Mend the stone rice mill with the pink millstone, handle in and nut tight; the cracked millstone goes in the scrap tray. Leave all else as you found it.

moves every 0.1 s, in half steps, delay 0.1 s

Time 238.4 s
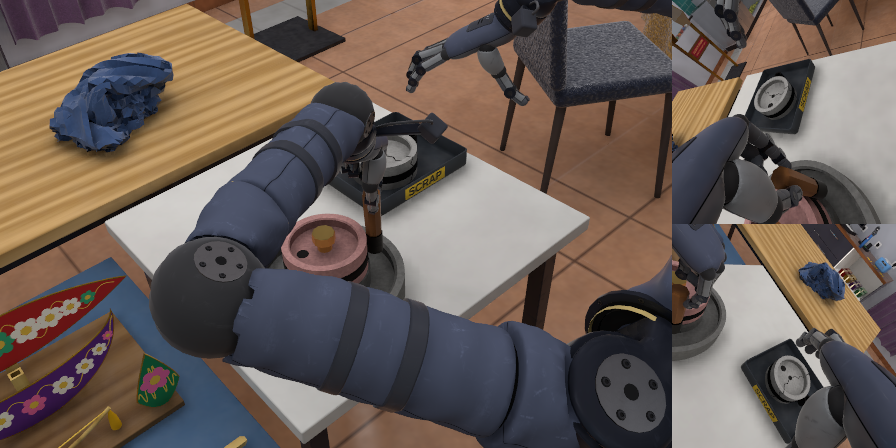C541 R536634473500600500407500538096t515464607i521629607m504630608r487631604l469625584e633611484 L500650438500600498483499401009t516470624i516438625m507455563r489457556l478458551e466596341

L500494500
hold
hold
hold
L502490499
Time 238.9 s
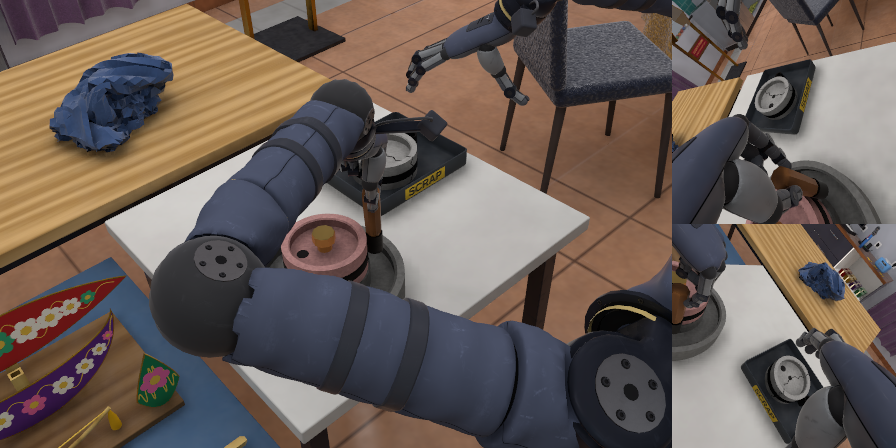C541 R536634473500600500407500538096t515464607i521629607m504630608r487631604l469625584e633610484 L500650438500600498483498401009t516470624i516438625m507455563r489457556l478458551e466596341

L502482499
L500478500e505486497
L499478498
L500478500
L500478500
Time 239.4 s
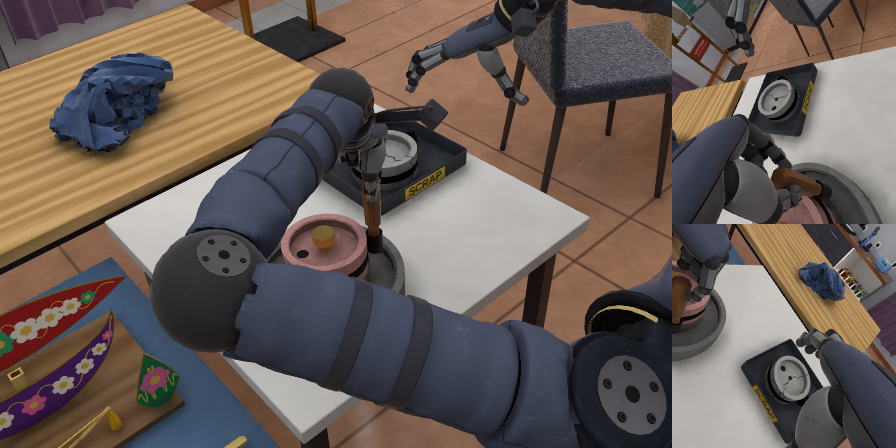C541 R536634473500600500407500538096t515464607i521629607m504630608r487631604l469625584e633610484 L500645438500600498483498401009t516470624i516438625m507455563r489457556l478458551e467594340

L500484500
L500488500
L500496500
L500506500
L500514500
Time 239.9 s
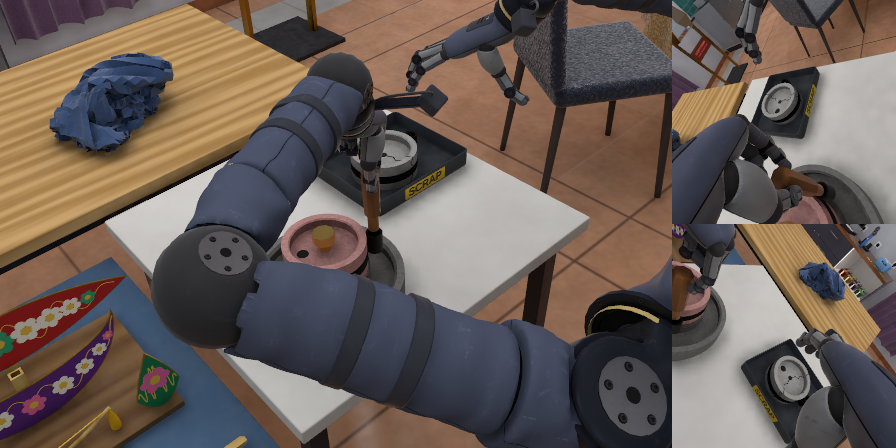C541 R536634473500600500407500538096t515464607i521629607m504630608r487631604l469625584e633610484 L500642438500600498483498401009t516470624i516438625m507455563r489457556l478458551e467593340

L500516500
L502516499
L502516499
L500518500
L500518500
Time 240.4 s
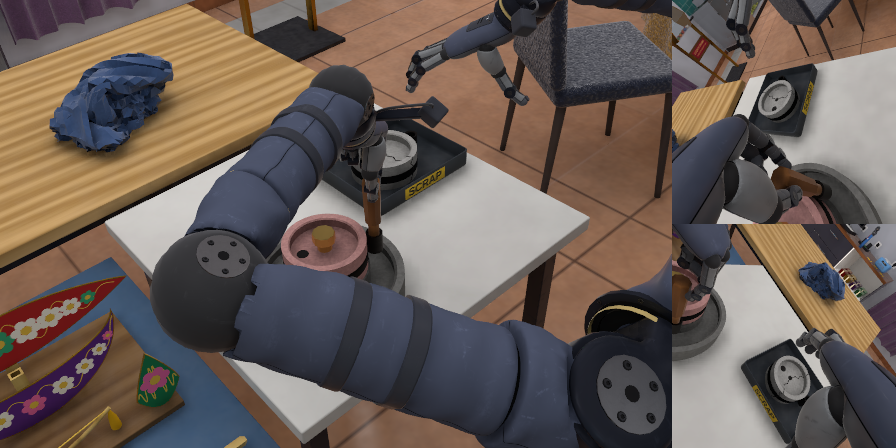C541 R536634473500600500407500538096t515464607i521629607m504630608r487631604l469625584e633610484 L500646438500600498483498401009t516470624i516438625m507455563r489457556l478458551e466595341

L500516500
L499516498
L499514498
L499510498
L499508498
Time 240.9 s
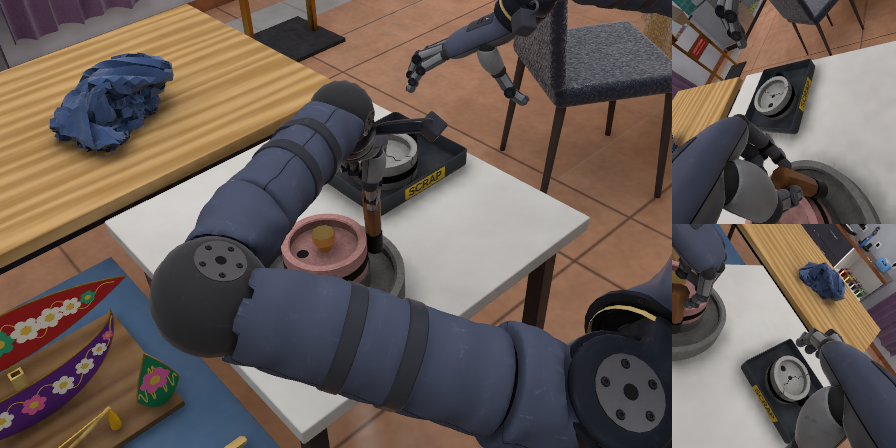C541 R536634473500600500407500538096t515464607i521629607m504630608r487631604l469625584e633610484 L500650438500600498483498401009t516470624i516438625m507455563r489457556l478458551e466596341

L497510499
L497512499e500496500
hold
hold
hold
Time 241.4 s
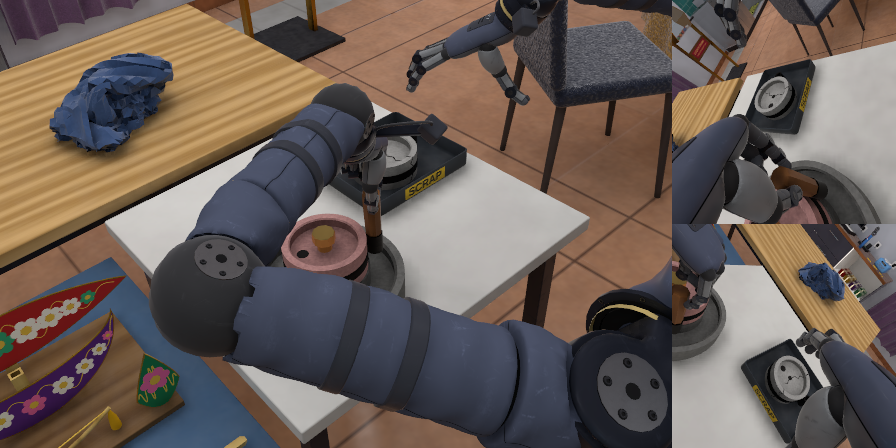C541 R536634472499600500407499538096t515464607i521629607m504630608r487631604l469625584e633610484 L500650438500600499483499401009t516470624i516438625m507455563r489457556l478458551e466596341

L497508499
L497504499
L500502500
L500502500
hold
hold
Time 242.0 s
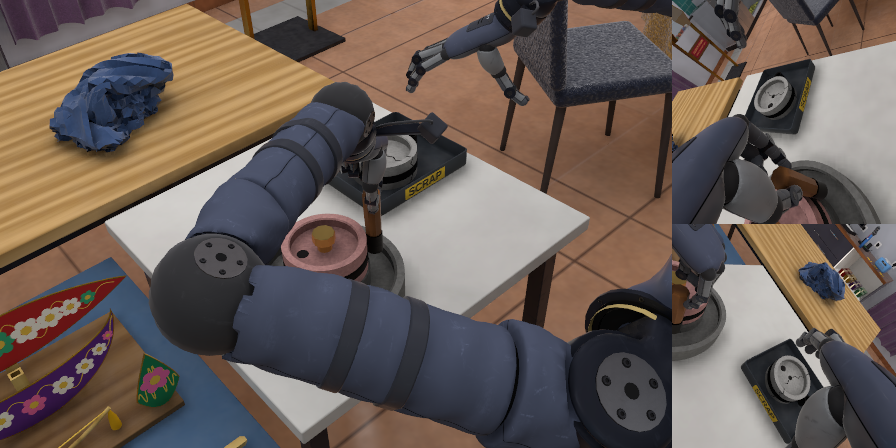C541 R536634473500600500407500538096t515464607i521629607m504630608r487631604l469625584e633610484 L500650438500600499483499401009t516470624i516438625m507455563r489457556l478458551e466596341

L500500500
hold
hold
L500498500
hold
hold
hold
L500498500
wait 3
L502502499
L500504500
L500504500
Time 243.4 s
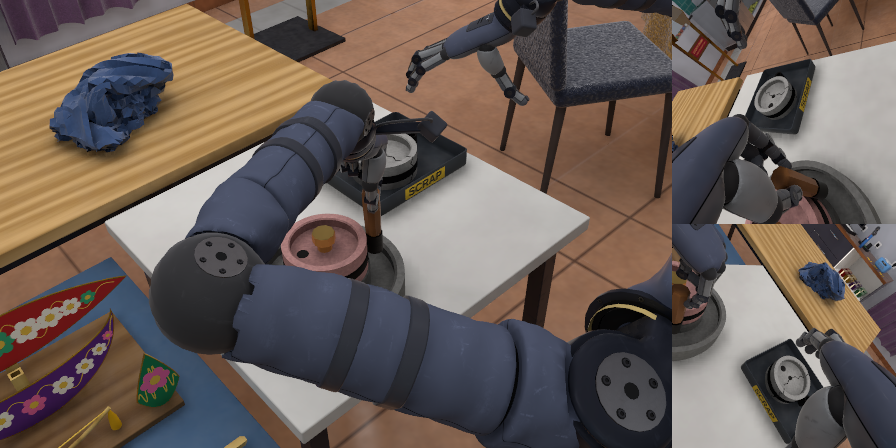C541 R536634473500600500407500538096t515464607i521629607m504630608r487631604l469625584e633610484 L500650438500600498483498401009t516470624i516438625m507455563r489457556l478458551e466595341

hold
hold
Lt503479493i504522491
Lt500500501i500501500
Lt500501500i499498500
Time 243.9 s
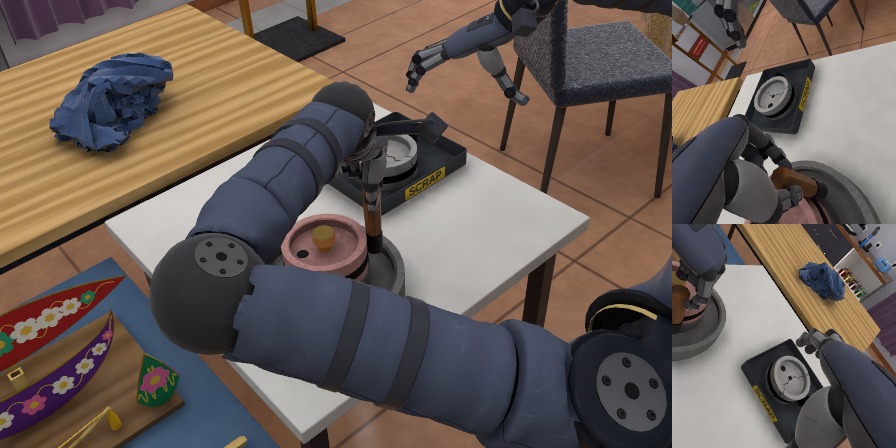C541 R536634473500600500407500538096t515464607i521629607m504630608r487631604l469625584e633610484 L500650438500600498483498401009t516470624i517438626m507455563r489457556l478458551e466596341

Lt500502500i499497500
Lt500503499i499496500
Lt500507499i499493499m500501503r500501502l500501501
Lt500512500i499488500m500501507r501504504l501502505
Lt499509500m500502507r500501505l500501503
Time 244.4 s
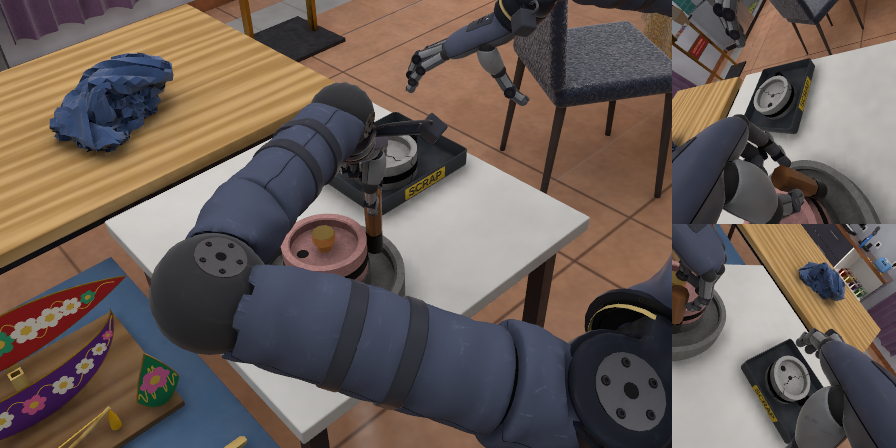C541 R536634473500600500407500538096t515464607i521629607m504630608r487631604l469625584e633610484 L500651438500600498483498401017t516475624i516432626m507455563r490457556l478458551e466596341

Lm499501507r500501503l501501505
Lm499500505r500499504l500501504
hold
Lr500500503l500501502
Lm500500501r500500502
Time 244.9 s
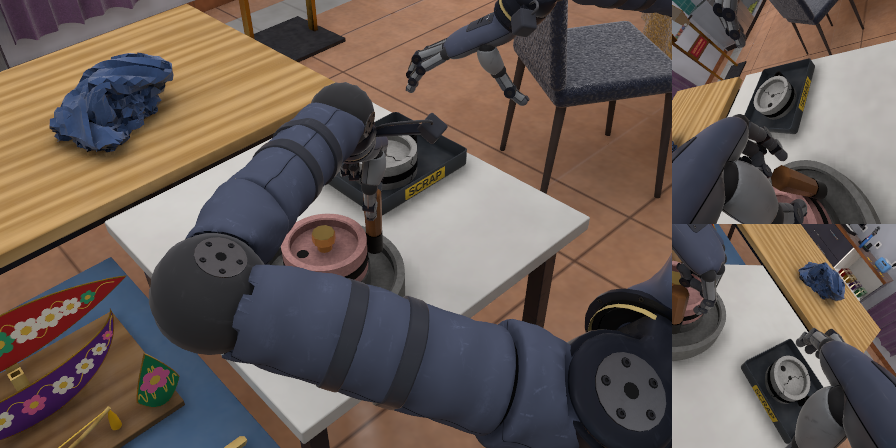C541 R536634473500600500407500538096t515464607i521629607m504630608r487631604l469625584e633610484 L500651438500600498483498401030t515484624i516423626m506457573r490459563l478461558e466596341

Ll501500501
Lr500501501
Lr500501501
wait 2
L499492498
L499480498
L502470499
L502466499
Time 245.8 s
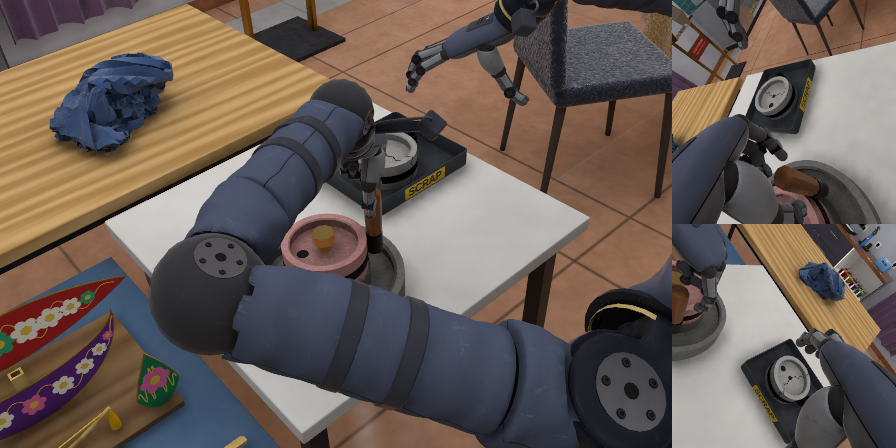C541 R536634473500600500407500538096t515464607i521629607m504630608r487631604l469625584e633610484 L499649438500600498483498401030t515485624i516423626m506457574r490460566l479461559e466595341

L502472499
L502480499
L500488500
hold
L500500500
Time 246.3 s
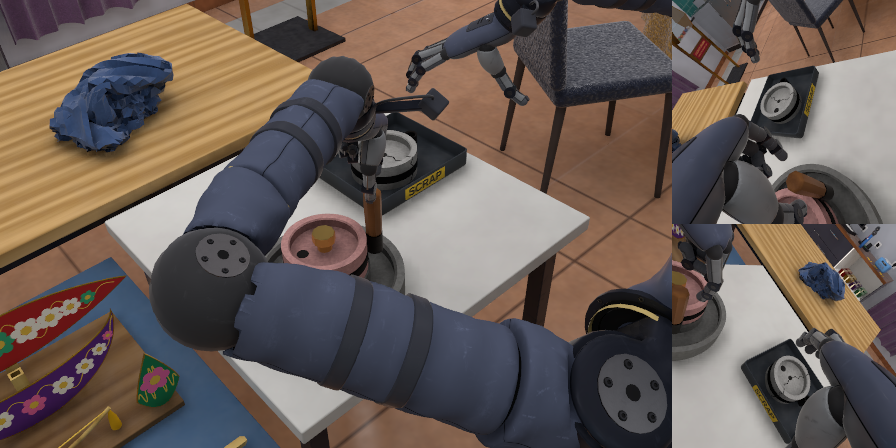C541 R536634473500600500407500538096t515464607i521629607m504630608r487631604l469625584e633610484 L500642438500600498483498401030t515485624i516423626m506457574r490460566l479461559e467593340

hold
Lt500496500i499505499
L499500498t500495501
Lt500495500i500505500
Lt500496500i500504500
Lt500495500i500504500
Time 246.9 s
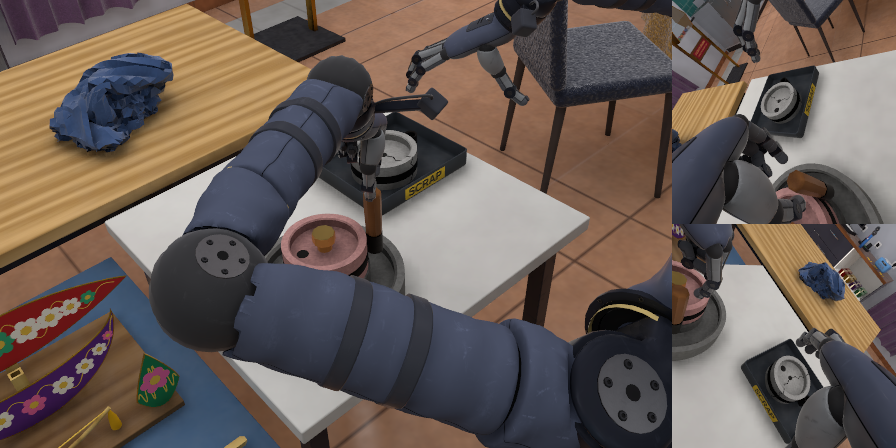C541 R536634473500600500407500538096t515464607i521629607m504630608r487631604l469625584e633610484 L499642438500600498483498401023t515480624i515427625m506457574r490460566l479461559e466594340

L500502500i500505500
L500504500t500496500
Lt500495500i500504500
Lt500495500i500505500
Lt500495500i500505500
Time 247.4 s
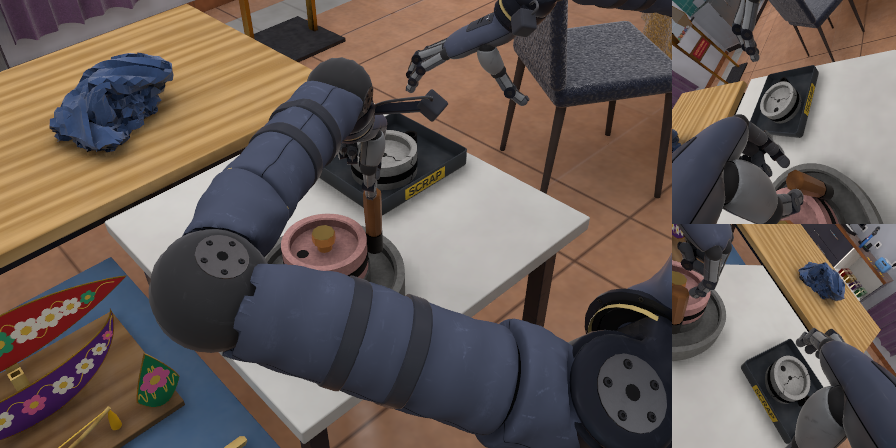C541 R536634473500600500407500538096t515464607i521629607m504630608r487631604l469625584e633610484 L499643438500600498483498401013t515473624i515433625m506457574r490460566l479461559e466594340

Lt500496500i500505500
Lt500496500i500505500
Lt500495500i500505500
Lt500495500i501505500
L501500497t500495500i501505500
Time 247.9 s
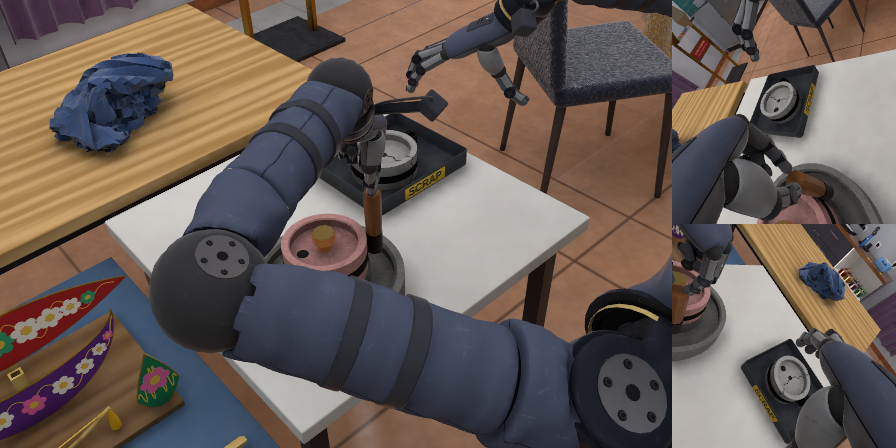C541 R536634473500600500407500538096t515464607i521629607m504630608r487631604l469625584e633610484 L499643438500600498483498401003t515466625i516441626m506457574r490460566l479461559e466594340

L501504497t500495500i501505500
L500508500t499495500i500505500
L498508501t499495500i500505500
L500508500t500493497i501508497
L500510500t503476490i505524489m500500498r500500498l500500498
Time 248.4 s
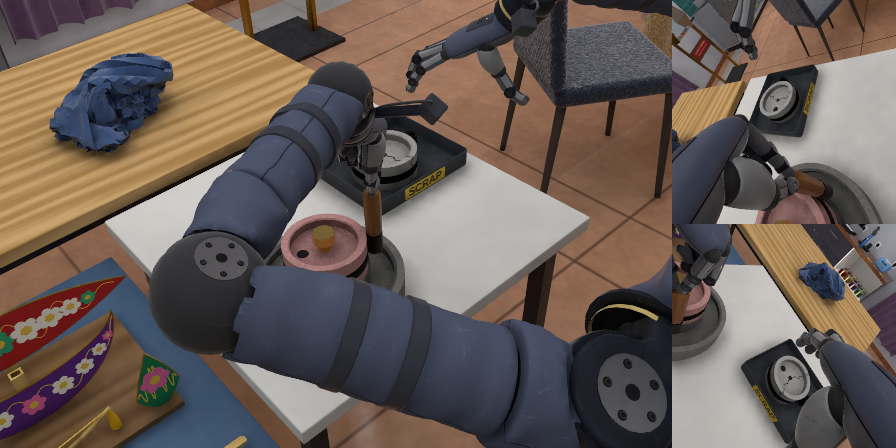C541 R536634473500600500407500538096t515464607i521629607m504630608r487631604l469625584e633610484 L499644438500600499483499401000t515460625i516447626m506457574r490460566l479461559e466594340

L499510498t505467484i507531483m500500497r500500497l500500497
L499512498t507456475i509539473m500500497r500500497
L499516498t504470487i505526487m500500497r500500497l501500497e502498499
Lt505478491i504519491m500500497r500500497
Lt504499500i500499500r500499498l500499499
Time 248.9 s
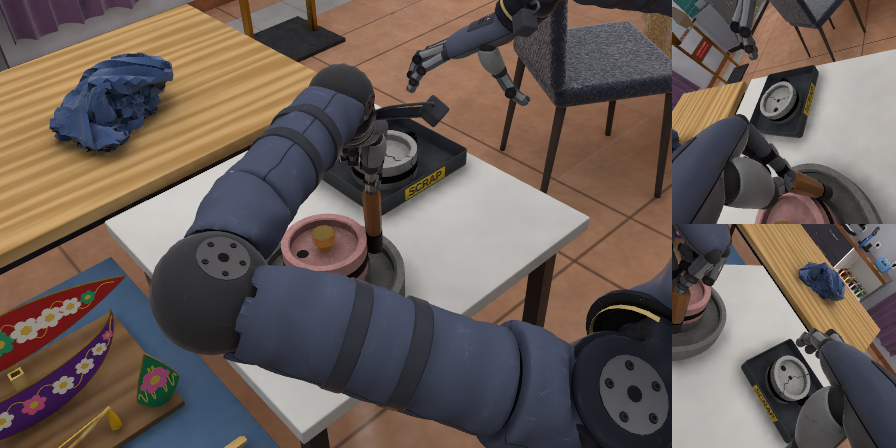C541 R536634472500600500407499538096t515464607i521629607m504630608r487631604l469625584e633610484 L500644438500600499484499401000t511457624i517451625m506457570r490460562l479461556e466594340

Lt505500501m500500501r500499501l500500501
Lt507468484i506529484m500500501r500499501l500500501
Lt508457475i508538475m500499498r500499499l500499499
L494520499t508457476i508538474m501500497r500500497l500499498
L494522499t509463481i507532479m501500497r500500497
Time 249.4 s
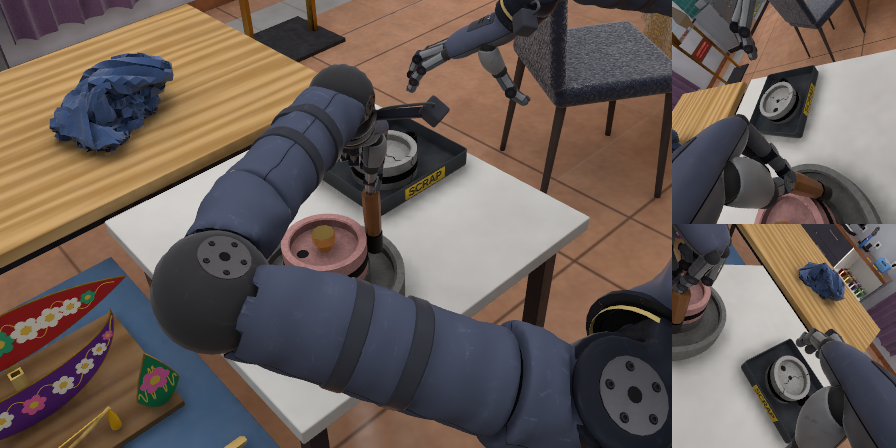C541 R536634472500600500407499538096t515464607i521629607m504630608r487631604l469625584e633610484 L500645438500600499483499401000t508453622i518459622m506456568r490459561l479460555e466594340

L495518503t510479490i503511492m500500498r500499498l500500498
L496518505t509485495i501505498l500500499
Lt508490498i500501500m500501500r500500501l500500501
Lt508495500i500499501
Lt508498500i499497501m500502501r500501502
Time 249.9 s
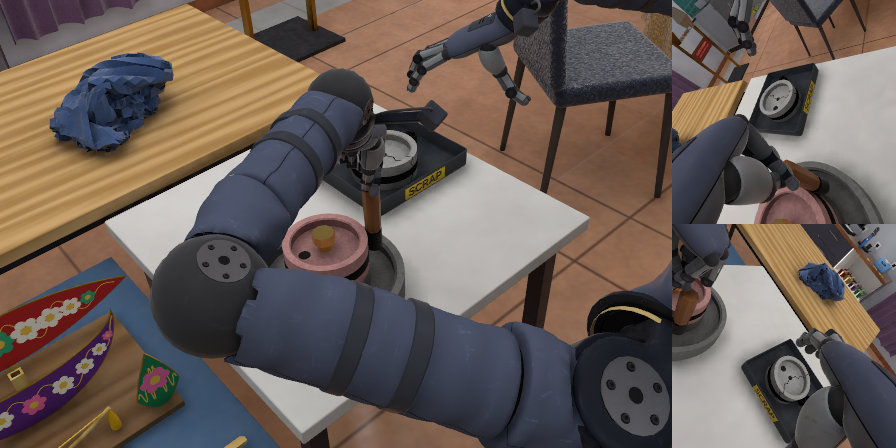C541 R536634472499600500407499538096t515464607i521629607m504630608r487631604l469625584e633610484 L499646438500600499483499401000t507449622i519462621m506454568r490458559l478460554e466594340

L498518501t508497499i499500500m500502501r500500502l501500502
Lt508495499i500503499
Lt508494499i501504498m500501501
Lt508493498
Lt508492498i500505498
Lt508491497i500505497
Lt508490497i500507497
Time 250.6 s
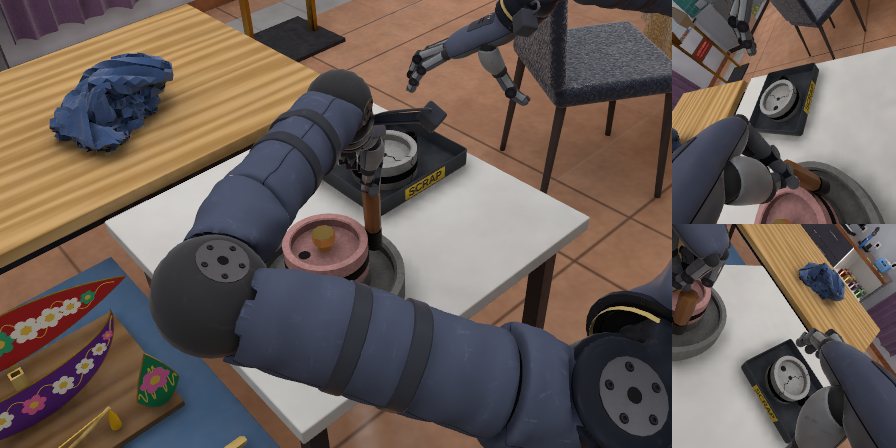C541 R536634472500600500407499538096t515464607i521629607m504630608r487631604l469625584e633610484 L499646438499600500483500401000t508449622i519461621m506456569r490458561l479460556e466594340

Lt508489496i501508496m500501500
Lt508488495i501507496l500500499
Lt509487495i502509495
Lt509486495i502510495r499500499
Lt509485494i502509495m500500499
Lt509484493i502511493
Lt510482493i503512493r500500499
Lt510482492i503512493l500500499
Lt510481492i503512493
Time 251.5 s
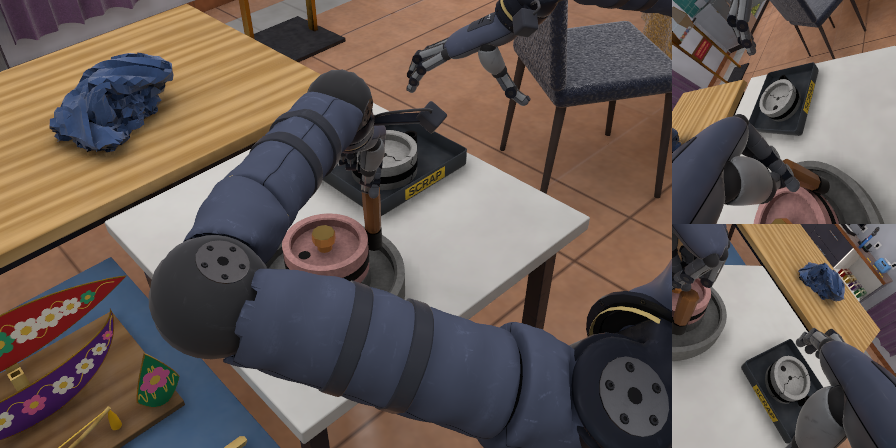C541 R536634472500600500407499538096t515464607i521629607m504630608r487631604l469625584e633610484 L499646437500600499483499401000t508448621i519463620m506455568r490459560l479460555e466594340

Lt510480491i503514491m500501499
Lt510479490i503515490
Lt510478489r500500499
Lt511477489i503514491
Lt511477488i503514490m501501499l500500499
Lt511476488i504516489r500499499
Lt511475487i504517488m500501498
Lt511474486
Lt512473485i504517487
Li504517487
Lt512472484i504517486r500500499l501499499
Lt512471483i504517487
Lt512470483i504516487
Lt513470482i504517487m500501498
Lt513469481i505518485
Lt513468480i505519484r500499499
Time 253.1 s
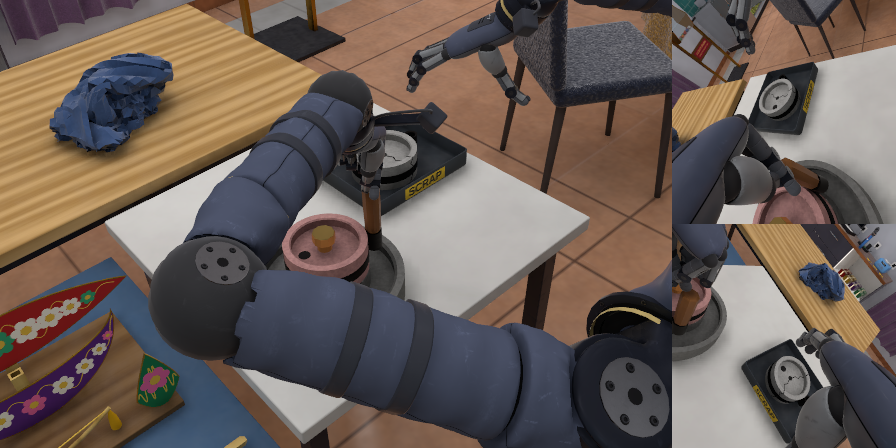C541 R536634472500600500407499538096t515464607i521629607m504630608r487631604l469625584e633610484 L499646437500600499484499401000t507446620i520469617m506454567r490458558l479459552e466595339

Lt513468480i504518484
Lt513469480i503514487m501501499l500500499
Lt513468479i503514487
Lt514468478
Lt514467478i504514487r500500499
Lt514467477
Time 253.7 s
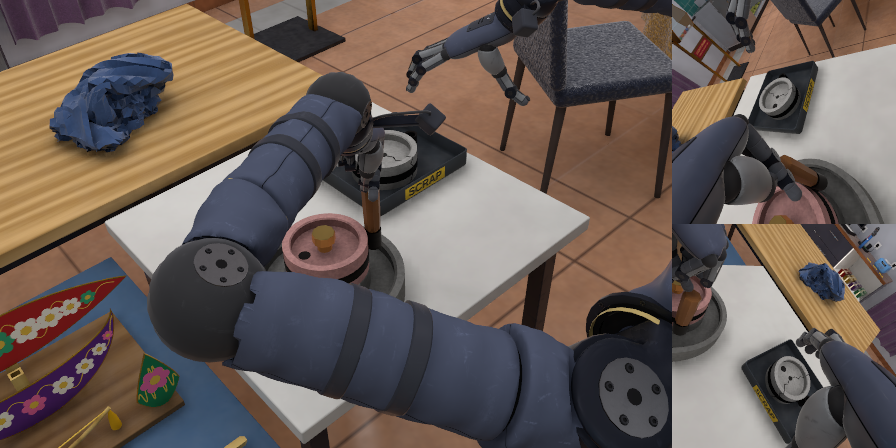C541 R536634472500600500407499538096t515464607i521629607m504630608r487631604l469625584e633610484 L498646437500600499484499401000t507443619i522475612m506452567r490457557l478459551e466595339

Lt513469479m500501499
Lt512473482i503511490
Lt511477486i502508494m500502500
Lt510482490i501504498r500500501l500500501
Lt509487493i500501500m500503501
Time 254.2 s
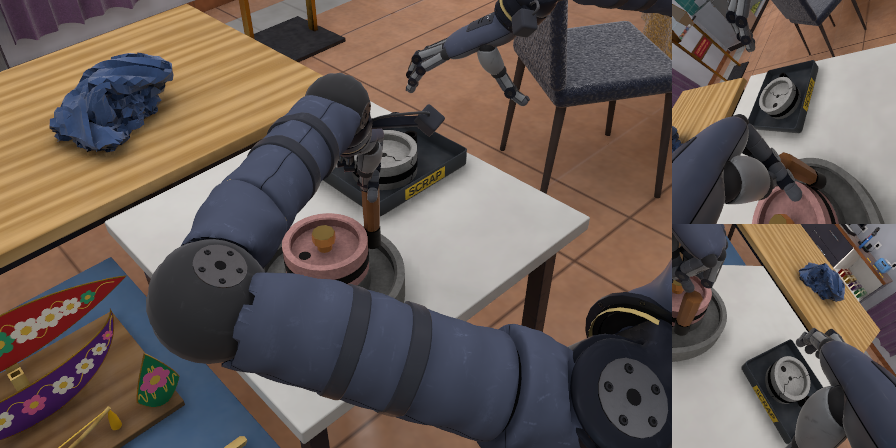C541 R536634472500600500407499538096t515464607i521629607m504630608r487631604l469625584e633610484 L498646437500600499484499401000t508442618i522475612m506450567r490457556l478459551e466595339

Lt508491496i500499500m500503501r500501502l500500502
Lt508496499i500497501m500504501r500501502l501501502
Lt507500501i498491505r500501502l501501502
Lt508500501i498489506m500504501r500501502l501501502
Lt509499500i498490506r500501502
